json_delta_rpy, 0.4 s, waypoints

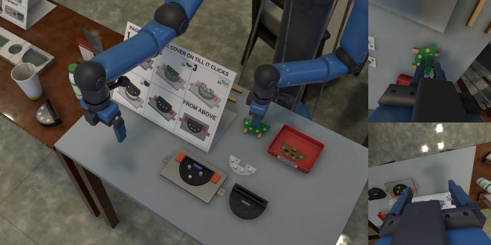R 723 -233 1041, 0 0 -100, 0 -100 0, 94. L 329 58 841, 0 0 -100, -99 -17 0, 26. Camera 1107 329 1995, -45 -34 -83, -57 82 -3

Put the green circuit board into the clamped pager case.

{"right": {"position": {"x": 0.1, "y": -0.2, "z": -0.1}}, "left": {"position": {"x": 0.2, "y": 0.3, "z": -3.4}, "rotation": {"roll": -0.1, "pitch": 0.0, "yaw": 0.0}}}
